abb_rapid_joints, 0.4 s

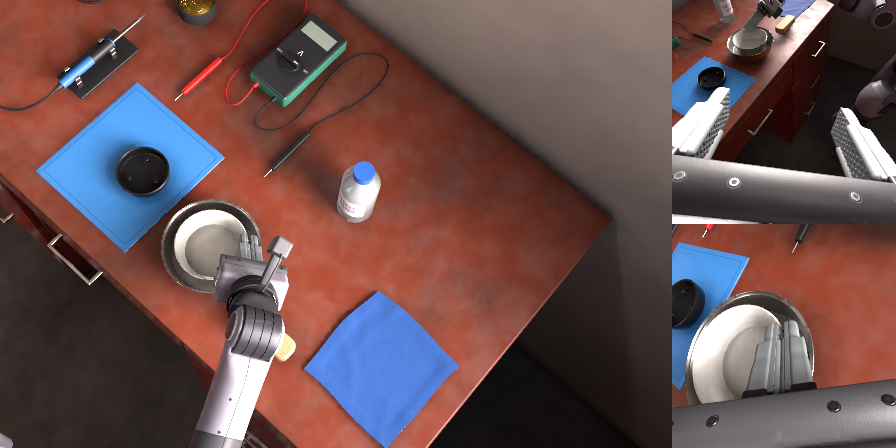R joints -7 7 28 118 -147 68 -7, 438 -400 55, 77 4 -63, -15 -96 -25, 4. L joints 44 29 -26 98 -76 90 -66, 425 88 255, -18 -87 -46, -92 31 -22, 94. Torso joints 380. Camera 40 -419 1238, 34 -9 -94, -6 -100 7
T_ROB_R: MoveAbsJ [-7.3,7.4,28.5,117.8,-147.3,68.3,-6.9], vmax, fine, tool0;
T_ROB_R: g_MoveTo 3.9;
T_ROB_L: MoveAbsJ [44.0,29.2,-25.9,98.0,-75.7,89.8,-65.6], vmax, fine, tool0;
T_ROB_L: g_MoveTo 94.0;
Set_torso [380.0];

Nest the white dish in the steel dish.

T_ROB_R: MoveAbsJ [-7.3,7.4,28.5,117.7,-147.3,68.3,-6.9], vmax, fine, tool0;
T_ROB_R: g_MoveTo 14.3;
